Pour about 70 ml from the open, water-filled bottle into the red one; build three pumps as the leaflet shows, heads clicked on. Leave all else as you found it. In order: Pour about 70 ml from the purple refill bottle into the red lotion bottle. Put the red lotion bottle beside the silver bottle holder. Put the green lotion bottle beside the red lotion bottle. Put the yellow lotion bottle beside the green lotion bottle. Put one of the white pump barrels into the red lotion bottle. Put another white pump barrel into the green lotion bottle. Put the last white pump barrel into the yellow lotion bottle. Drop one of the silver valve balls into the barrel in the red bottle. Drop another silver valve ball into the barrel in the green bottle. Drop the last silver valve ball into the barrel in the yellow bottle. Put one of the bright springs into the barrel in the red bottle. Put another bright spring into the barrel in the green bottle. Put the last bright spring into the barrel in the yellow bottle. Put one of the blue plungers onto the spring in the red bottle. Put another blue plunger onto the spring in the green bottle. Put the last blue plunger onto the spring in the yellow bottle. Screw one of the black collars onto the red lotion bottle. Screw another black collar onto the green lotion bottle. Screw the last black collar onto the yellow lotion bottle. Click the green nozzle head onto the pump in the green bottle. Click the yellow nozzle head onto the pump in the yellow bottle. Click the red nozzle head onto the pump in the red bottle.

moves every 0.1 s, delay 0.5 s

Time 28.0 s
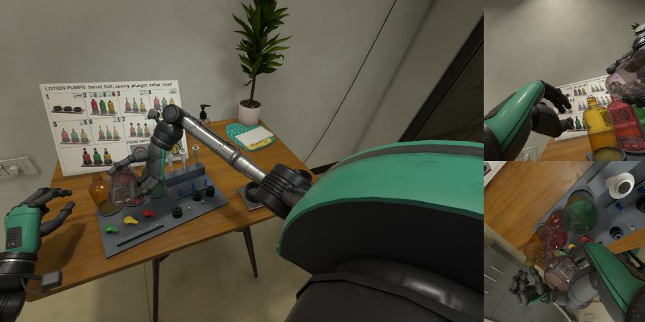C539 R430604347428516432516599506051t516510624i521575625m504577626r488578622l472574609e528582326 L401612337509534593531588465015t515468625i524438626m506438625r490460566l478461559e432599209 E451535

hold
R500499500499500499500
R500499499
hold
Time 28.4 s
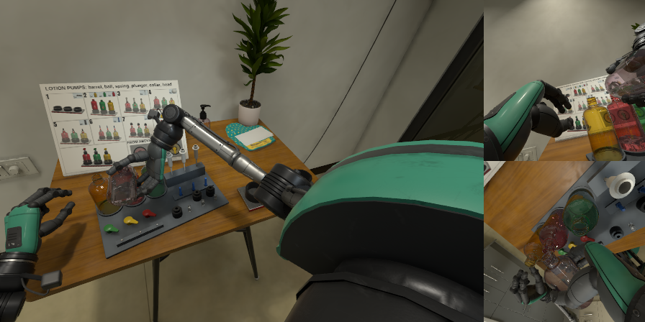C539 R429604347428515432516599505051t516510624i521575625m504577626r488578622l472574609e527582326 L401612337509534593531588465015t515468625i524438626m506438625r490460566l478461559e432599209 E451535

hold
R500499500499500500500
hold
hold
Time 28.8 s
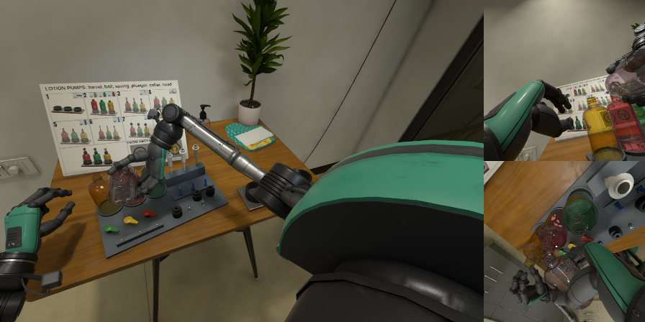C539 R430604347428515432517598505051t516510624i521575625m504577626r488578622l472574609e527581326 L401612337509534593531588465015t515468625i524438626m506438625r490460566l478461559e432599209 E451535

R500498500
hold
R500499500499500500500
hold
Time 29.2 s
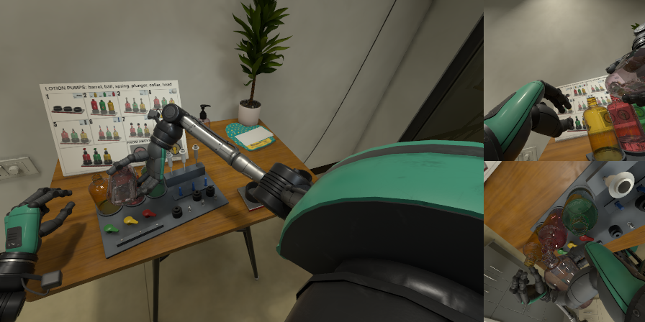C539 R430604347428515432517598504051t516510624i521575625m504577626r488578622l472574609e527581326 L401612337509534593531588465015t515468625i524438626m506438625r490460566l478461559e432599209 E451535

R500499500
R500499500500500499500
hold
R500499500499500500500
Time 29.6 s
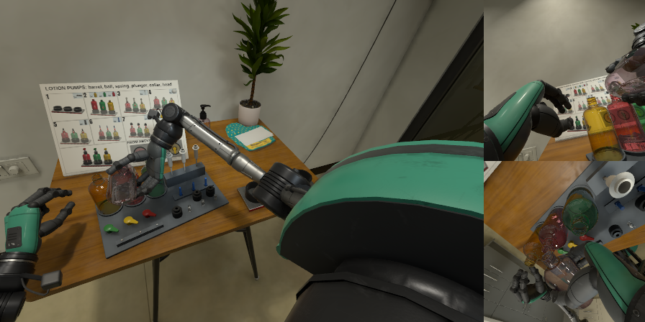C539 R430603347428515432517599504051t516510624i521575625m504577626r488578622l472574609e527581326 L401612337509534593531588465015t515468625i524438626m506438625r490460566l478461559e432599209 E451535

R501499500499500500500
hold
hold
R500499499499500499500
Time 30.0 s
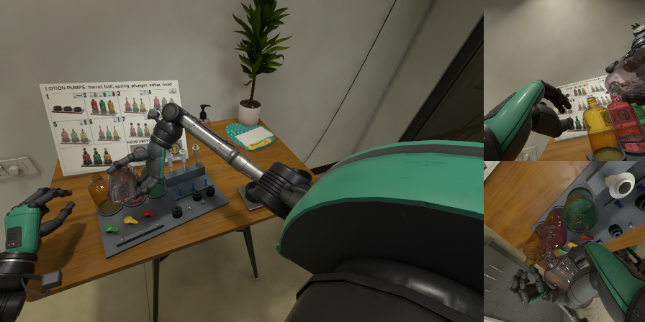C539 R429603347428515432517598503051t516510624i521575625m504577626r488578622l472574609e526581326 L401612337509534593531588465015t515468625i524438626m506438625r490460566l478461559e432599209 E451535

hold
hold
hold
R500499500
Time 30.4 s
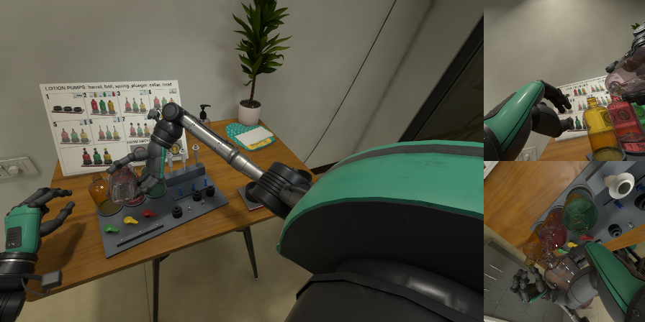C539 R430603347428514432517598502051t517510624i521575625m504577626r488578622l472574609e526581326 L401612337509534593531588465015t515468625i524438626m506438625r490460566l478461559e432599209 E451535

R500499500499500500500
hold
hold
hold
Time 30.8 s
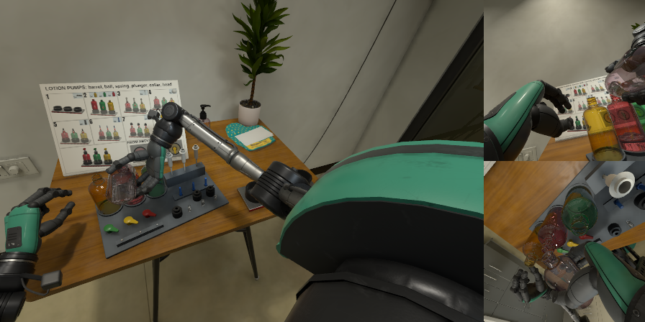C539 R430603347428514432518598501051t517510624i521575625m504577626r488578622l472574609e526581326 L401612337509534593531588465015t515468625i524438626m506438625r490460566l478461559e432599209 E451535

hold
R500499500499500500500
hold
R500499500500500500500
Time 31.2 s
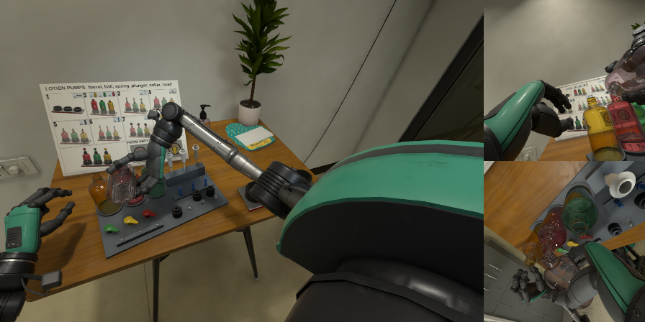C539 R429603347429513431518598500051t517510624i521575625m504577626r488578622l472574609e525580326 L401612337509534593531588465015t515468625i524438626m506438625r490460566l478461559e432599209 E451535

R501500500502500500500
R501502499505500501500
R501503499506500503500
R501502499506500503500
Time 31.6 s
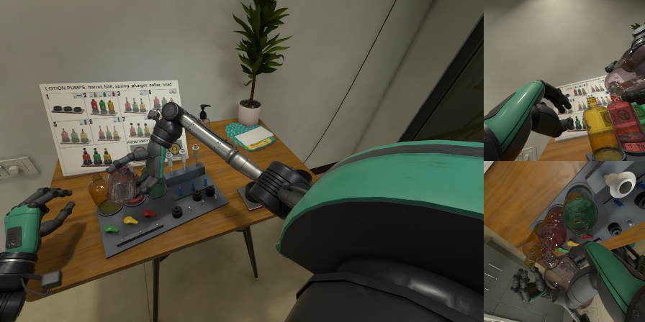C539 R429603347429513431518598499051t517510624i521575625m504577626r488578622l472574609e525580326 L401612337509534593531588465015t515468625i524438626m506438625r490460566l478461559e432599209 E451535

R500501499505500502500
R500502499504500502500
hold
hold
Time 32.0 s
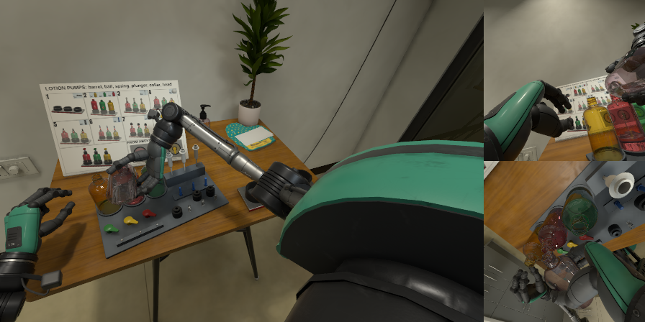C539 R430603347428515432517598504051t517510624i521575625m504577626r488578622l472574609e526581326 L401612337509534593531588465015t515468625i524438626m506438625r490460566l478461559e432599209 E451535

hold
R500499500
hold
hold
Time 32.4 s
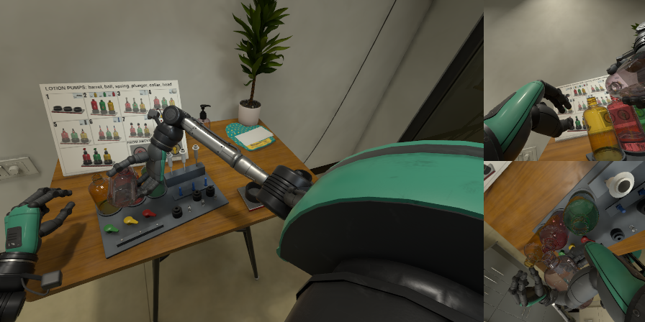C539 R430605347428517433514599510051t517510624i521575625m504577626r488578622l472574609e529582326 L401612337509534593531588465015t515468625i524438626m506438625r490460566l478461559e432599209 E451535

hold
hold
hold
hold
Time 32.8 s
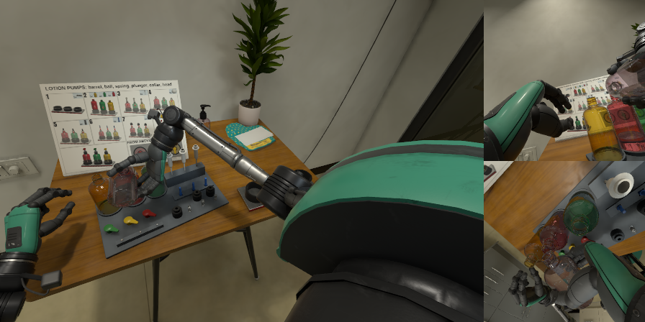C539 R430604347428517433514599510051t517510624i521575625m504577626r488578622l472574609e529582325 L401612337509534593531588465015t515468625i524438626m506438625r490460566l478461559e432599209 E451535

hold
hold
hold
hold
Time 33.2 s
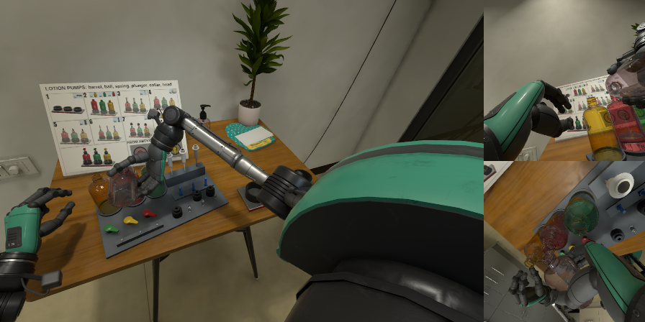C539 R430604347428517433514599510051t517510624i521575625m504577626r488578622l472574609e529582325 L401612337509534593531588465015t515468625i524438626m506438625r490460566l478461559e432599209 E451535

R500501500504500501500
R501502499508500503500
R501502499511500505500
R501501499513500506500
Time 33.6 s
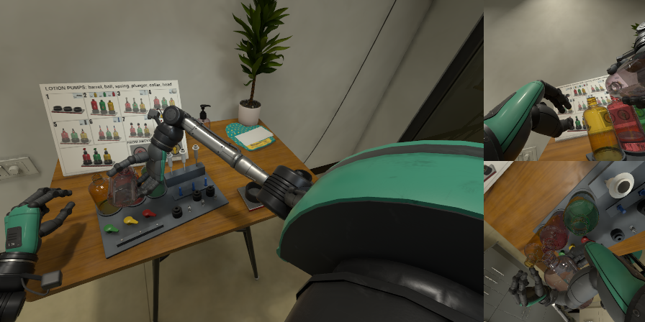C539 R430604347428517433514599510051t517510624i521575625m504577626r488578622l472574609e529582325 L401612337509534593531588465015t515468625i524438626m506438625r490460566l478461559e432599209 E451535

R500500499515500507500
R501498499515500507500e519503498
R501497498515500507500
R501498498515500506500
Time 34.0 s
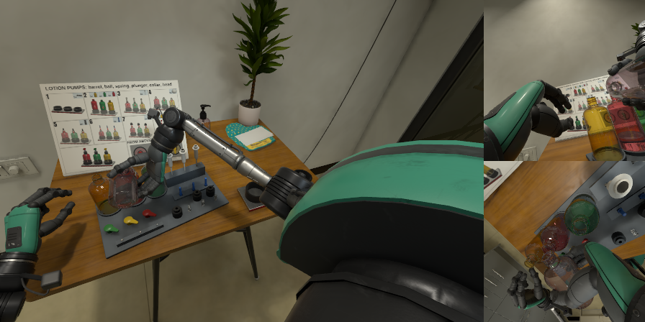C539 R430605347427520434511598517051t517510624i521575625m504577626r488578622l472574609e531583325 L401612337509534593531588465015t515468625i524438626m506438625r490460566l478461559e432599209 E451535

R501499497514500506500
R502498497514500507500
R502495495515500507500
R503491494515500507500
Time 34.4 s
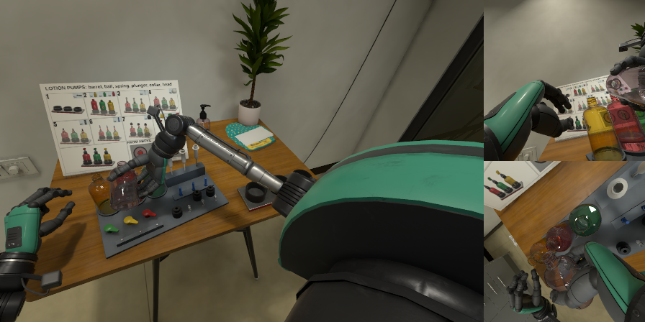C539 R430605347425526439502593538051t517510624i521575625m504577626r488578622l472574609e537585324 L401612337509534593531588465015t515468625i524438626m506438625r490460566l478461559e432598209 E451535

R503490494515500507500
R502491494515500507500
R502491494515500507500
R504490495515501506500
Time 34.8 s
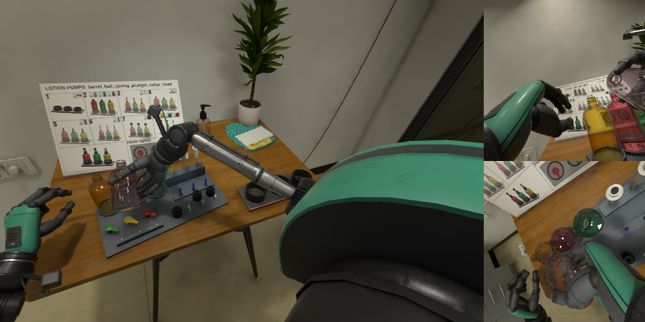C539 R430605346422531445494582556051t517510624i521575625m504577626r488578622l472574609e545586322 L401612337509534593531588465015t515468625i524438626m506438625r490460566l478461559e432599208 E451535

R511493503511505503500
R519498511507510499500
R525501517506514497500
R528500520506516497500
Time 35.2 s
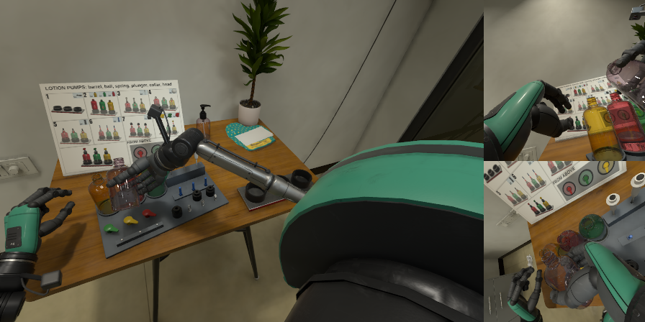C539 R431601344419535453486567573051t517510624i521575625m504577626r488578622l472574609e551587320 L401612337509534593531588465015t515468625i524438626m506438625r490460566l478461559e432599209 E451535

R529500521506517497500e519497492
R530501520506518496500e516498492
R529501520507518496500e513500491
R529502520506517496500
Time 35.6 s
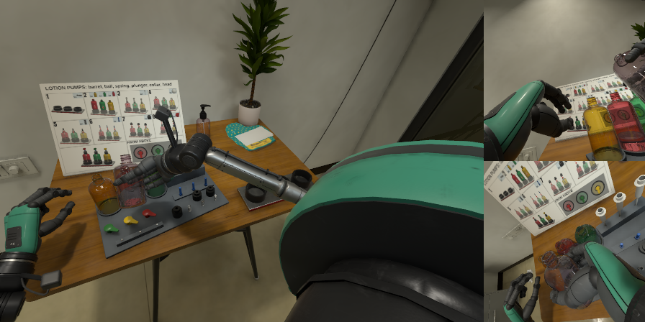C539 R437600347414539467493555583051t517510624i521575625m504577626r488578622l472574609e558587317 L401612337509534594531588465015t515468625i524438626m506438625r490460566l478461559e432599209 E451535

R528502521506517497500
R529502521506517497500
R529502521507518496500
R528502521507518496500e502504494
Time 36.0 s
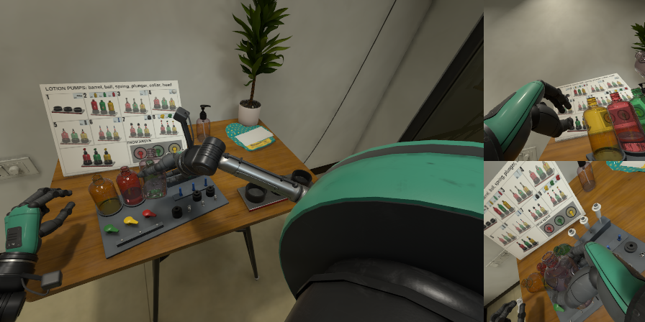C539 R449601356411546492516547587051t517510624i521575625m504577626r488578622l472574609e566586314 L400612337509534594531588465015t515468625i524438626m506438625r490460566l478461559e432598209 E451535

R527502521506518496500e501503496
R527503521506517496500
R527504521506517496500
R527505521507517496500
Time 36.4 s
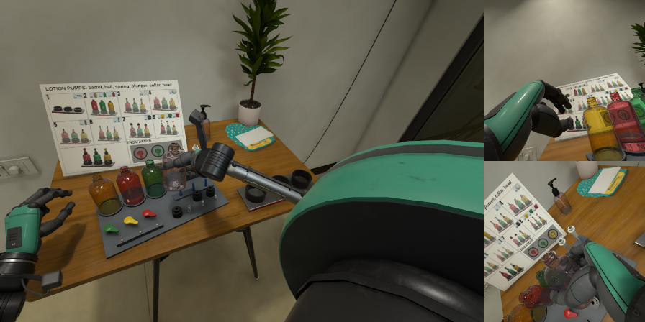C539 R459602365414549514536539585051t517510624i521575625m504577626r487578622l472574609e570587310 L400612337509534593531588465015t515468625i524438626m506438625r490460566l478461559e432598209 E451535

R525506521507518496500e493506498
R523507521506518496500e491506500
R522508521506518497500e488507500
R521509520507517497500e487508500
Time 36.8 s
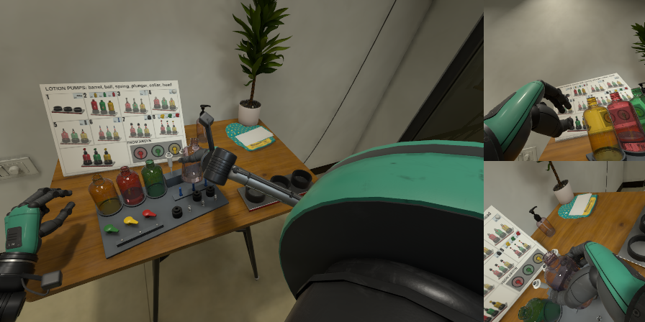C539 R472603376425551542560527575051t517510624i521575625m504577626r487578622l472574609e571589307 L400612337509534593531588465015t515468625i524438626m506438625r490460566l478461559e432598209 E451535

R521510521507517496500e485507501
R520510521506517496500
R520509522506517496500e477512496
R520511521506517496500e474514495
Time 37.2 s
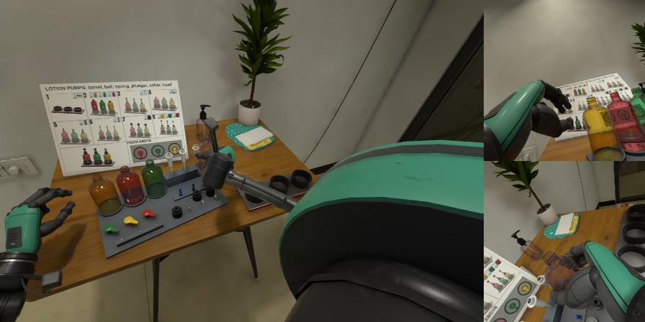C539 R483605385441550563578517560051t517510624i521575625m504577626r487578622l472574609e568591306 L401612337509534593531588465015t515468625i524438626m506438625r490460566l478461559e432598209 E451535

R520511521507517496500e475509500
R520510522507517497500e476503506
R520511522507517497500e476501508
R519511521506517497500e475499510
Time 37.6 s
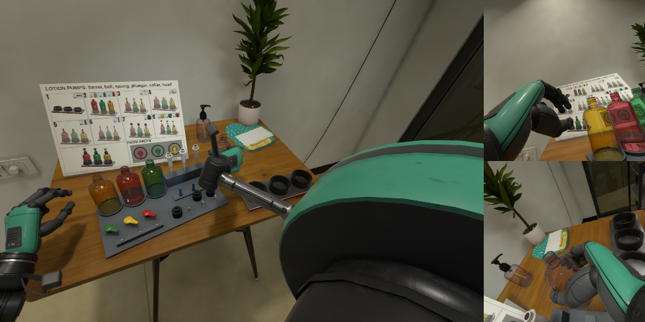C539 R493609395461546580591508540051t517510624i521575625m504577626r487578622l472574609e562594306 L400612337508534593531588465015t515468625i524438626m506438625r490460566l478461559e432599209 E451535

R516509517505514497500
R512505514504510498500
R507503507502506499500
hold
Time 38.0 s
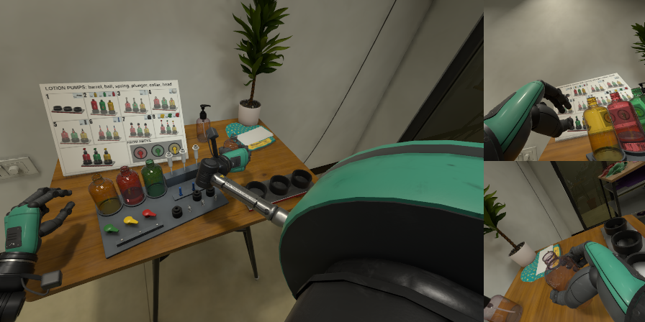C539 R502614405484539591598500517051t517510624i521575625m504577626r487578622l472574609e552598306 L401612337508534593531588465015t515468625i524438626m506438625r490460566l478461559e432599209 E451535

hold
hold
R501503507498500499500
R502506515497500499500
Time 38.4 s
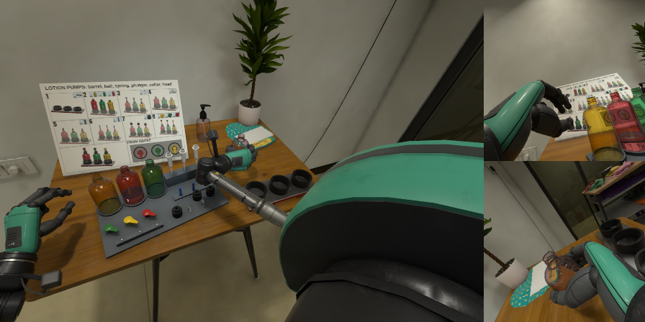C539 R509617412502533594600496499051t517510624i521575625m504577626r487578622l472574609e544597310 L401612337509534593531588465015t515468625i524438626m506438625r490460566l478461559e432599208 E451535

R503508519496500500500
R503508518496500500500
R502508514497500499500
R501509509498500499500
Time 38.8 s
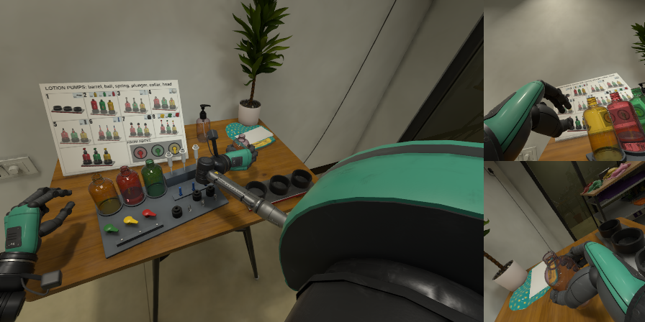C539 R509617412503533594600496498051t517510624i521575625m504577626r487578622l472574609e542597310 L401612337509534593531588465015t515468625i524438626m506438625r490460566l478461559e432599209 E451535

R500509505
R500507502
R500504500
hold
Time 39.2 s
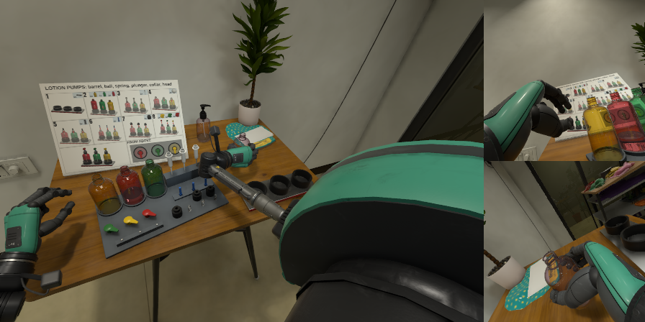C539 R510621419504538593600495498051t517510624i521575625m504577626r487578622l472574609e538595313 L401612337509534593531588465015t515468625i524438626m506438625r490460566l478461559e432599208 E451535

hold
hold
Rt499517499i500490499m500494499r500498500 L499498487498500494500
R500501498t499500500i500499500m500499500r500499500 L499495474497500488500
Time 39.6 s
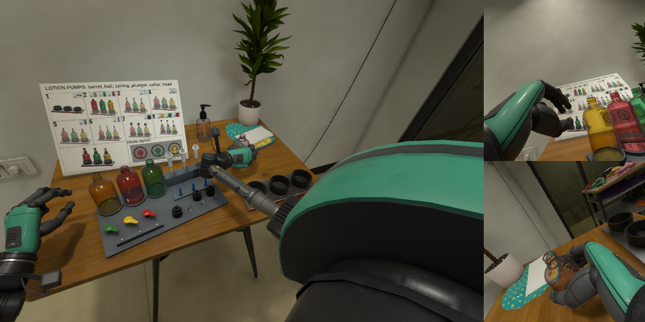C539 R510624422504538592600494498051t517510624i521575625m504577626r488578622l472574609e535594315 L401612337509534593531588465015t515468625i524438626m506438625r490460566l478461559e432599209 E451535

R500500486t500499500i500501500m500501500r500501500l500501500 L499494463496500484500
R499497474t500499500i500501500m500502500r500502500l500502500 L499492460496501482500
R499492464t500499500i500502500m500502500r500503500l500504500 L499492457495501482500
R499487461t500499500i500502500m500503500r500503500l500504500 L499491456495501481500
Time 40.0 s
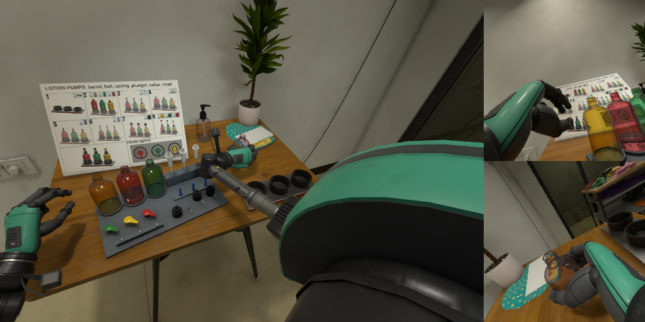C539 R510624422504539592600494498051t518510624i521575625m504577626r488578622l472574609e535594315 L401612337509534593531588465015t515468625i524438626m506438625r490460566l478461559e432599209 E451535

R499483462500500500500t499494500i500511500m500509500r500509500l500512500e514514474 L498491456496501481500
R498481465500499500500t498490500i500515500m500514499r500513500l500516498e507516470 L498492457496501481500
R491485471500495501500t498489500i500516499m500514499r500514500l500515497e507512474 L498492457495501481500
R483491475501489501500t498494500l500509497 L498492457495501481500
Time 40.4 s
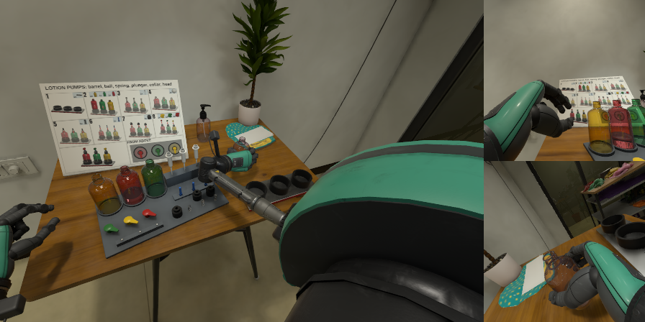C539 R510624414504539592600494498056t518507624i521577626m504579626r487579622l472575609e539596312 L400609321517537591551576459015t515468625i524438626m506438625r490460566l478461559e429601191 E451535

R475493474501484501500t499500500i500504500l500505498 L497492457496500482500
R471494471501482501500 L498492457496500481500
R470493469501481502500 L498492457495501481500
R469493469501480502500e521498490 L497492457495501481500
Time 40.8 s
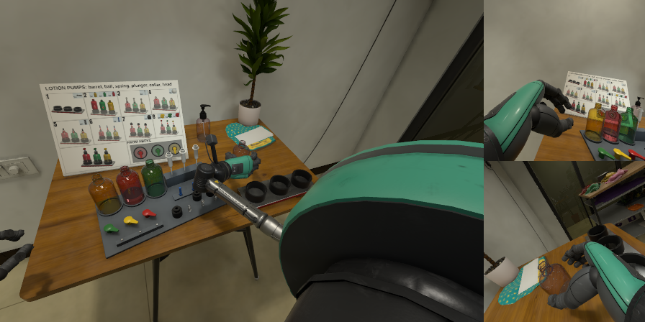C539 R509618401503540592600494500071t517501624i521587626m504588626r487588622l472588609e545602302 L400606305527537589566560455015t515468625i524438626m506438625r490460566l478461559e424597171 E451535

R469492470501480502500e521497494 L497492457496501482500
R469493470501480502500e518496495 L497492459496501482500
R469494470500480502500e516496495 L498493465497501485500
R469493471500480502500e515495497 L498494473498500488500
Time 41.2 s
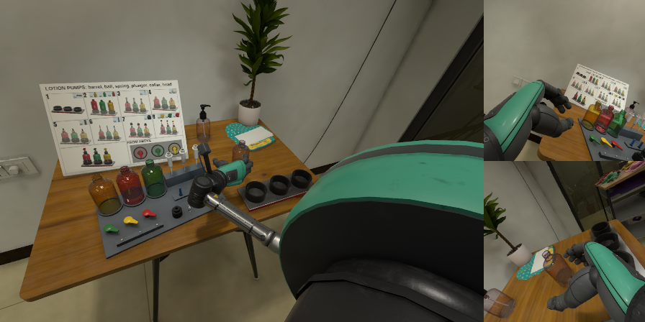C539 R498614388481539590597496523084t515497624i521597626m504596625r487597622l472596607e551604294 L399602285538534586581533451015t515468625i524438626m506438625r490460566l478461559e421587153 E451535

R469493471501480502500e513495500 L499497485499500493500
R469493471501480502500e512495502
R469493471500480502500e510495503 L499499499
R469493471500480502500e508494505
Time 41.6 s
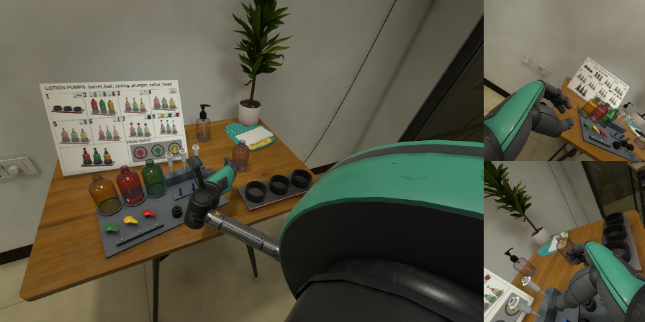C539 R484611375455536581587499549084t515497624i521596626m504596625r487597622l472596606e559603291 L399599268548529583585508448015t515468625i524438626m506438625r490460566l478461559e417568138 E451535

R468493471501480502500e506494506
R468493472501480502500e504495508
R468492472501480502500e502496509
R468493472500480501500e501496511
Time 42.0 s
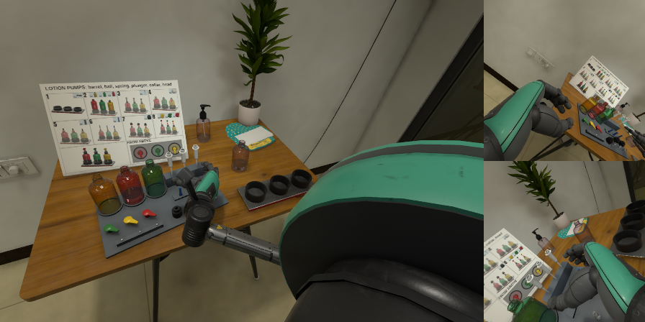C539 R470608363433534566570500571084t515497624i521596626m504596625r487597622l472596606e564601290 L399598262550526583586500448015t515468625i524438626m506438625r490460566l478461559e416558134 E451535

R468493472500480501500e498495512
R468492472501480502500e496496513 L500500500
R468493472501480502500e494496514
R467493472500480502500e491497515
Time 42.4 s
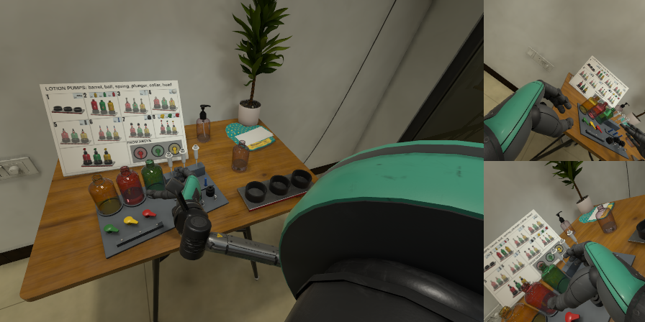C539 R456605350416532545547501588084t515497624i521596626m504596625r487597622l472596606e566599293 L399598262550525583586500448015t515468625i524438626m506438625r490460566l478461559e416557134 E451535

R467493473500480502500e489496516
R469493475501481501500e487496517
R474494479501484501500e487497515
R479495484500487501500e489497512
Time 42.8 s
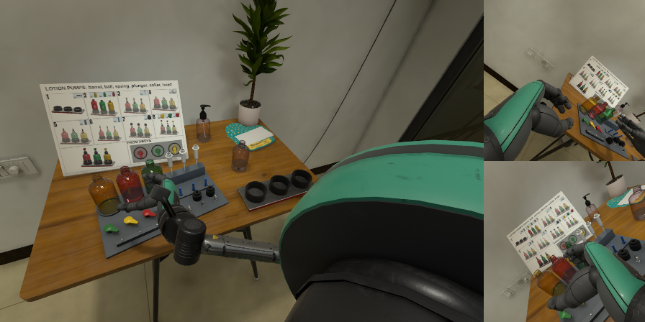C539 R444602339407530523524501597084t515497624i521596626m504596625r487597622l472596606e565598297 L399598262550526583586500448015t515468625i524438626m506438625r490460566l478461559e416557134 E451535

R488497491e494498508
hold
hold
hold
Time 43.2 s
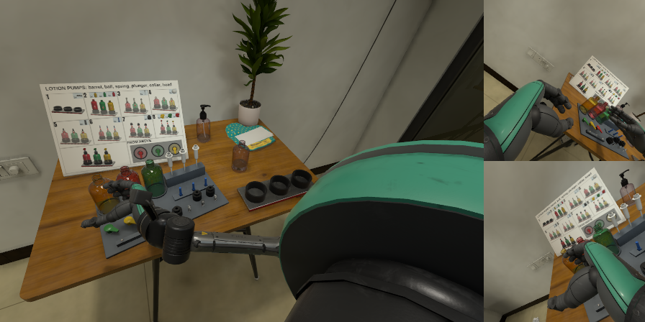C539 R430599326404527497497500600084t515497624i521596626m504596625r487597622l472596606e561597303 L399598262550526583586500448015t515468625i524438626m506438625r490460566l478461559e416558134 E451535

hold
hold
B500498499
B499492494
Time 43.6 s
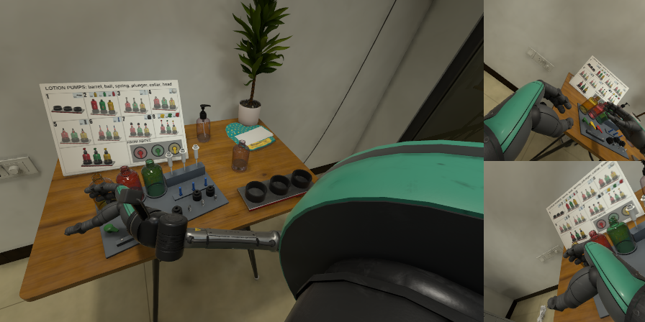C539 R424598321405526486485500599084t515497624i521596626m504596625r487597622l472596606e558596306 L399598262550526583586500448015t515468625i524438626m506438625r490460566l478461559e416557134 E451535

B498484488
B497476481
B496468475
B494460469
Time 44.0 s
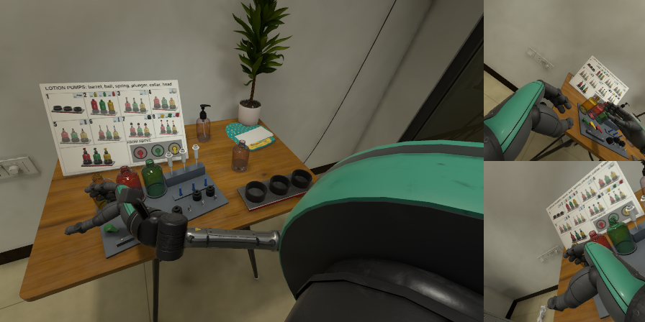C539 R424598321405526486485500599084t515497624i521596626m504596625r487597622l472596606e558596306 L399598262550526583586500448015t515468625i524438626m506438625r490460566l478461559e416557134 E451535

B493454464
B492449460
B491444457
B491441454
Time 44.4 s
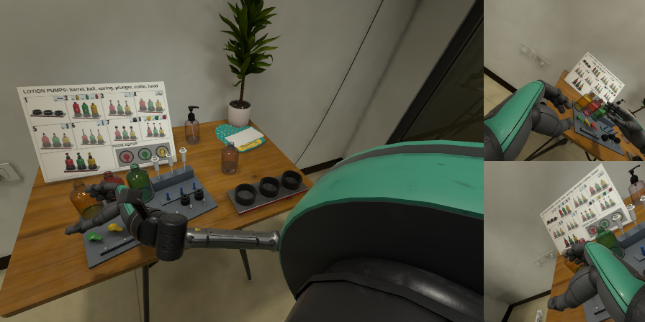C539 R424598321405527486485500599084t515497624i521596626m504596625r487597622l472596606e556596306 L399598262550525583586500448015t515468625i524438626m506438625r490460566l478461559e416557132 E451535

B491440453
B490440453
B490441454
B491444456
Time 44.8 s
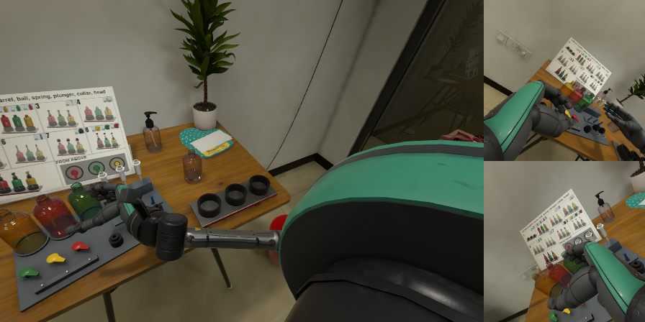C539 R424598321405526486485500599084t515497624i521596626m504596625r487597622l472596606e558596306 L399598262550525583586500448015t515468625i524438626m506438625r490460566l478461559e416557134 E451535

B492447459
R499500499 B493452463
B494458468
B495465473
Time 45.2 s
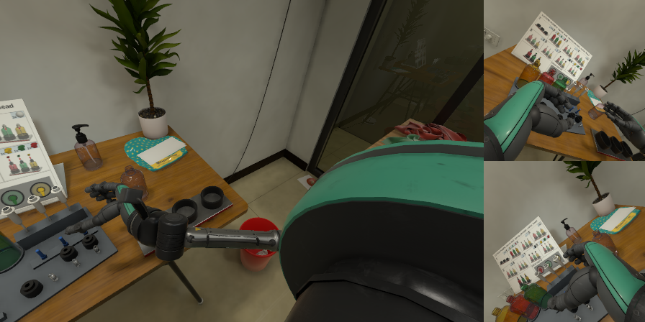C539 R424598321405526486485500599084t515497624i521596626m504596625r487597622l472596606e554596305 L399598262550526583586500448015t515468625i524438626m506438625r490460566l478461559e415557130 E451535

B496473479
B498482486
B499490492
hold
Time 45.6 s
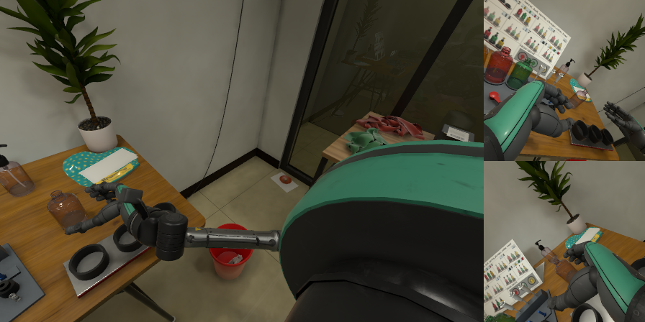C539 R424598321405526486485501599084t515497624i521596626m504596625r487597622l472596606e555596305 L399598262550526583586500448015t515468625i524438626m506438625r490460566l478461559e415557131 E451535

hold
hold
hold
hold
